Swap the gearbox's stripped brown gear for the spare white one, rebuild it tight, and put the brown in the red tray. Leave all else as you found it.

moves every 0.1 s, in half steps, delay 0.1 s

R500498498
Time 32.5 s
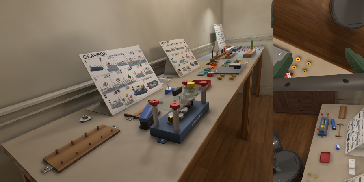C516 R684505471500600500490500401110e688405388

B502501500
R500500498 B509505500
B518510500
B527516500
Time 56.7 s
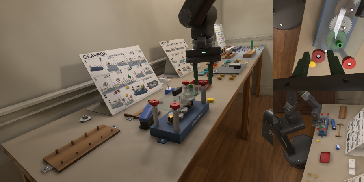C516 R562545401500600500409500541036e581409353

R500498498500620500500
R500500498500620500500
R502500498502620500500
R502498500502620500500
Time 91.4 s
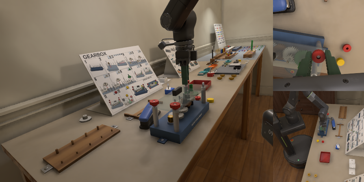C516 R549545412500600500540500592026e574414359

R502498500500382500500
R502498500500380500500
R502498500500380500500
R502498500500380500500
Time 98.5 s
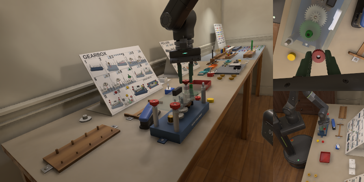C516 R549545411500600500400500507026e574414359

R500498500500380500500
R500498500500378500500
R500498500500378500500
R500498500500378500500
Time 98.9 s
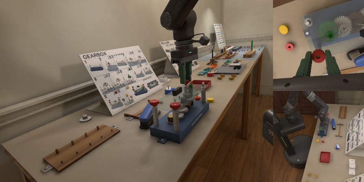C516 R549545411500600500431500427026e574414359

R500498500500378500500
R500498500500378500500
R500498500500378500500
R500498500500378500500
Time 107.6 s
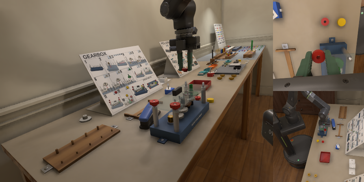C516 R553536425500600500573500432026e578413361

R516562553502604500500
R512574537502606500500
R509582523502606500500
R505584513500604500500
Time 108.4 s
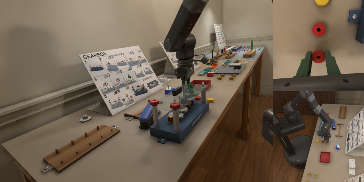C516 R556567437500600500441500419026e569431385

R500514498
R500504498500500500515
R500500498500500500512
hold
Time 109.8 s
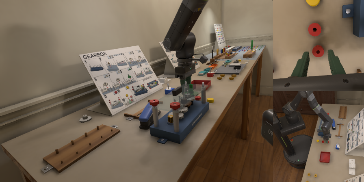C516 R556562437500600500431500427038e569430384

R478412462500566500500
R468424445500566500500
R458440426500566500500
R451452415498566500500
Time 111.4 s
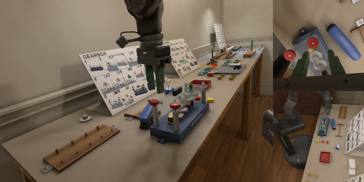C516 R514538369500600501459499591038e567410335

R493538487498542500500
R498532496498520502500
R502520500500508502500
R502508500500502500478
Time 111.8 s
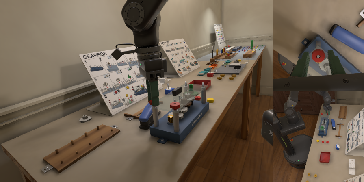C516 R512545366500600500485500599038e560413335

hold
hold
hold
hold
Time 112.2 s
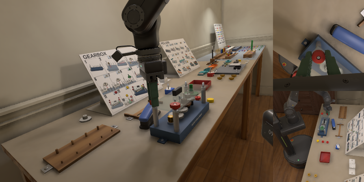C516 R512546366500600500486500599026e559414335

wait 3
R502500500500450500500
R502498500500402500500
R502498500500382500500
R502498502500380500500
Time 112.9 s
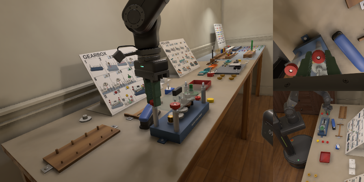C516 R512546366500600500443500582026e559414335

R502498502500378500500
R500498502500378500500
R500498502500380500500
R500498502500380500500
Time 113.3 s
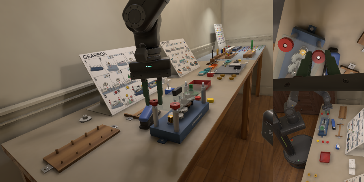C516 R513546366500600500400500507026e559413335

R500498502500380500500
R498498502500380500500
R498498502500380500500
R498498502500380500500
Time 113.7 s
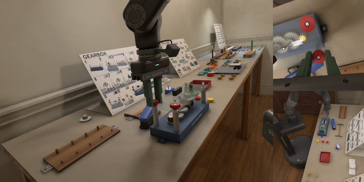C516 R513546366500600500431500427026e560413335

R498498502500380500500
R498498500500380500500
R496498500500380500500
R496498500500378500500
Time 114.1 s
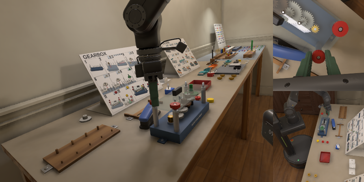C516 R513546366500600500513500401026e560413335

R498498500500378500500
R498498498500380500500
R498498498500380500500
R498498498500380500500
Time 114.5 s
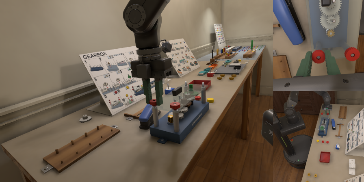C516 R513546366500600501585500448026e560413335

R498498498500380500500
R500498498500380500500
R500498498500380500500
R500498498500386500514
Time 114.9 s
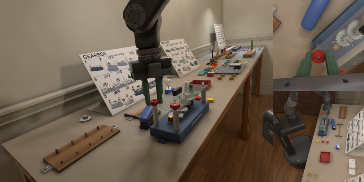C516 R513546366500600501594500534026e560413335

R500498498500424500510
R502498498500464500500
R502498498500488500500
hold
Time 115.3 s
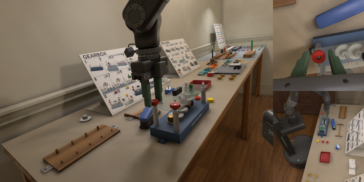C516 R512546366500600500568500573040e560413335

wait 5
R502500500
hold
hold
hold
R502498500500550500500
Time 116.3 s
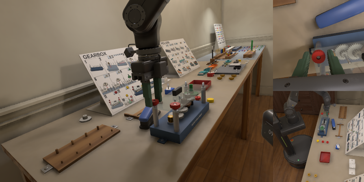C516 R512546366500600500568500573036e560413335

R502498500500598500500
R502498500500618500500
R502500500500620500500
R502500500500620500500
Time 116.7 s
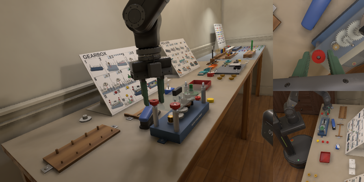C516 R513546366500600500599500514036e560413335

R502498498500620500500
R502498498500620500500
R502498500500620500500
R502500500500620500500
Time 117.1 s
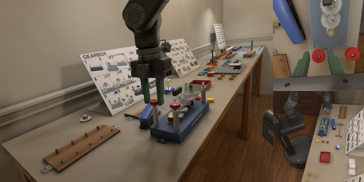C516 R513546366500600500573500432036e560413335

R500500500500620500500
R502500498500620500500
R502498498500620500500
R502498500500618500500
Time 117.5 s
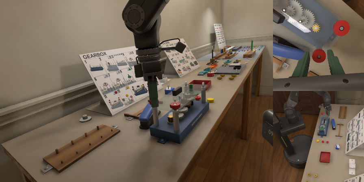C516 R513546366500600500492500400036e559413335

R502498500500618500500
R502500500500620500500
R502498498500620502500
R502498500500620502500
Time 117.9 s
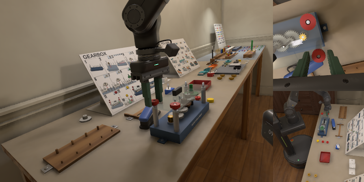C516 R512546366500600500418500443036e559413335

R502498500500620500500
R500500500500620500500
R500500498500620500500
R502498498500620500500
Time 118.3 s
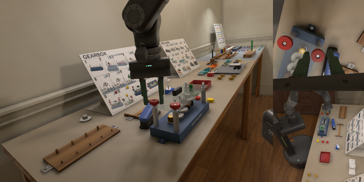C516 R512546366500600500404500528036e560413335

R502498500500620500500
R502498500500620500500
R502500500500612500480
R502500498502576502500
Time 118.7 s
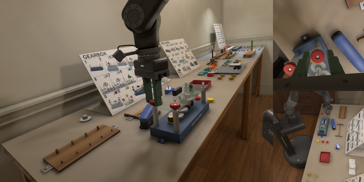C516 R512546366500600500461500592036e559413335

R502500498502536502500
R502498498500512500500
hold
hold
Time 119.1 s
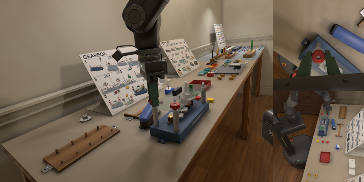C516 R512546366500600500486500599026e559413335

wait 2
R502498502500450500500
R502498502500400500500
R502498502500380500500
R502498502500380500500
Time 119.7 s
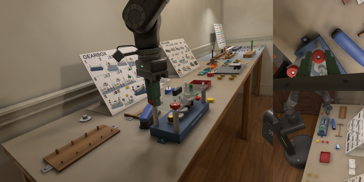C516 R513546366500600501453500588026e559413335

R502498502500380500500
R500498502500378500500
R500498502500378500500
R500498502500378498500
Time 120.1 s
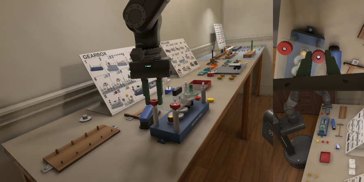C516 R513546366500600500402500519026e560413335

R500498502500378498500
R500498502500378500500
R500498502500378500500
R500498502500378500500
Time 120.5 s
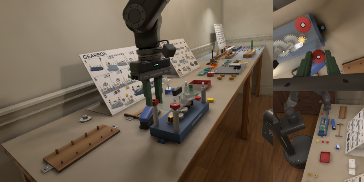C516 R513546366500600500423500436026e560413335

R500498502500380500500
R500498502500380500500
R500498502500378500500
R500498502500378500500
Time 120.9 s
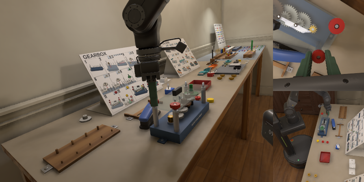C516 R513546366500600500501500400026e560413335

R500498500500378502500
R500498500500378500500
R500498500500378500500
R500498500500380500500
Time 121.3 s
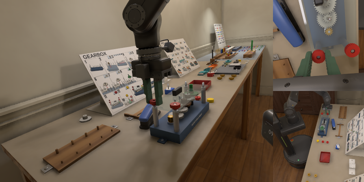C516 R513546366500600500579500439026e560413335

R500498500500380500500
R500498500500380500500
R500498500500380500500
R500498500500388500514
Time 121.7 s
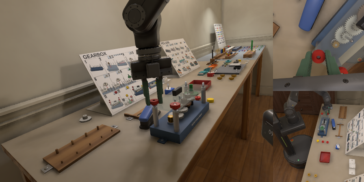C516 R513546366500600500597500523026e560413335

R500498500500424500510
R502498500500464500500
R502498500500488500500
R502498500
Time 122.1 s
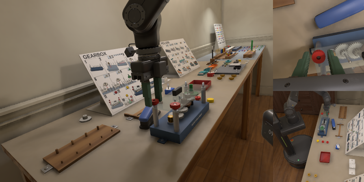C516 R512546366500600500569500572040e560413335

hold
hold
hold
hold
R502500498500548500500
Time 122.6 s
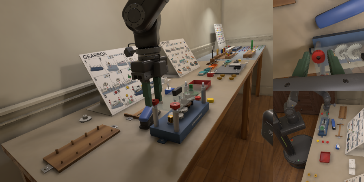C516 R512545366500600500568500573036e560413335

R502500498500598500500
R502498500500618500500
R502498500500620500500
R502498500500620500500
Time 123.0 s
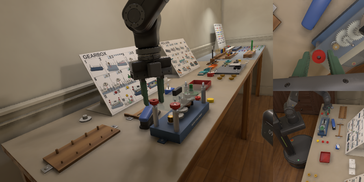C516 R512545366500600500599500514036e560413335

R502500500500620500500
R502500500500620500500
R502498498500620500500
R502498498500620500500
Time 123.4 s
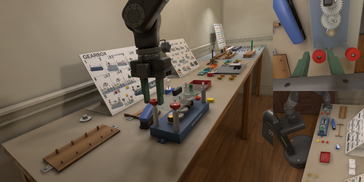C516 R512546366500600500573500432036e560413335

R502498500500620500500
R502500500500620500500
R502500500500620500500
R502498498500620500500
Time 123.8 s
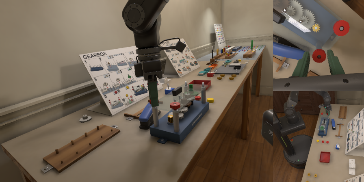C516 R513546366500600500493500400036e560413335

R502498498500620500500
R502498500500620500500
R502500500500620500500
R500500500500620500500
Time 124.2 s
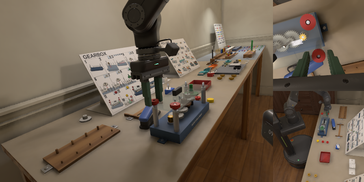C516 R513545366500600500418500443036e560413335

R502498498500618500500
R502498498500620500500
R502498500500620500500
R502500500502620500500
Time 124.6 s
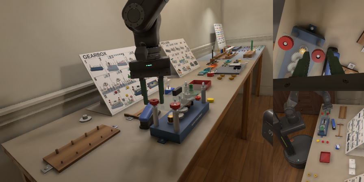C516 R513545366500600500404500528036e560413335

R502500500502620500500
R502498498500620502500
R502498500500612502480
R502498500500576500500
